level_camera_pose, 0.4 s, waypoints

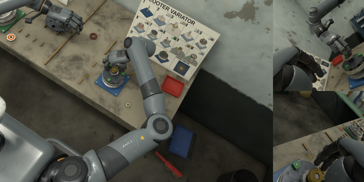R 63 973 517, 0 100 0, -99 1 14, 44, tips 17 16 124, 26 77 125, 6 77 125, -13 41 66. L -135 919 668, 52 84 -13, -82 54 21, 31, tips 17 -23 123, 26 -70 124, 6 -71 125, -15 -71 121. Base. Camera 1106, 16 91 38, 99 -17 0
R516743379500600500401501514044t500500500i500500500m500500500r500500500 L466730417552584487418554521031t500500500i500500500m500500500r500500500 B500500500

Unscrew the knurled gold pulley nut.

R516744379500600500433500574045m500499500 Li500501500
